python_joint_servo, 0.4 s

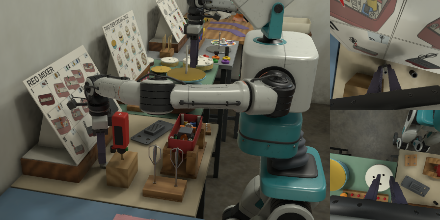R joints 143 70 -121 118 -66 99 46, 351 -328 1047, 0 0 -100, 1 100 0, 30. L joints 95 26 -107 69 99 -78 64, 569 181 856, 0 0 -100, 39 -92 0, 17. Torso joints 332. Base. Camera 114 1247 1549, 20 -89 -41, -97 -23 1
right.servo_j([2.491, 1.218, -2.106, 2.063, -1.152, 1.737, 0.811])
right.gripper.move(0.030)
left.servo_j([1.655, 0.458, -1.864, 1.211, 1.736, -1.360, 1.124])
left.gripper.move(0.017)
torso.move(0.332)
base.move(0.000, 0.000, 0.000)

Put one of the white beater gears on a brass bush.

left.servo_j([1.663, 0.460, -1.859, 1.214, 1.739, -1.371, 1.120])
left.gripper.move(0.000)
